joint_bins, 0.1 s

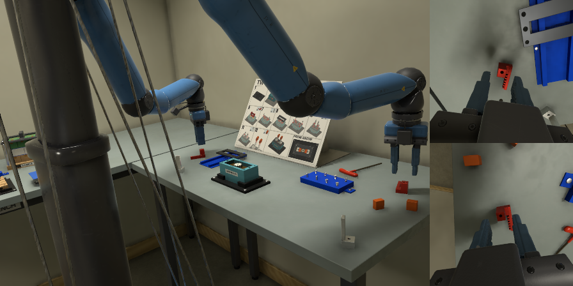R joints 23 27 66 0 -93 146, 557 -415 867, 0 0 -100, -20 98 0, 35. L joints 14 18 80 0 -98 -48, 534 326 866, 0 0 -100, -57 -82 0, 36. Torso joints 753. Base. Camera -410 -699 1238, 68 68 -27, 68 -72 -10

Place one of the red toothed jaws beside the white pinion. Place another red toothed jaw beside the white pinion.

128 128 127 128 129 128 96 128 128 127 128 129 128 106 128 128 128 128
